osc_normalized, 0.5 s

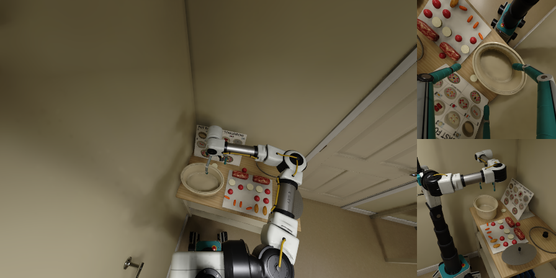R 520 -32 327, 0 0 -100, 0 100 0, 141, tips 0 -76 200, 67 39 200, -67 39 200. Base. Camera 51 -5 1197, 61 0 -79, 0 -100 0

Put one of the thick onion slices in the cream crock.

[-0.025, -0.512, -0.576, -0.007, 0.001, -0.063, -0.12, 0.000, 0.119, 0.000, -0.101, -0.059, -0.001, 0.103, -0.060, -0.001, 0.000, 0.000, 0.000]
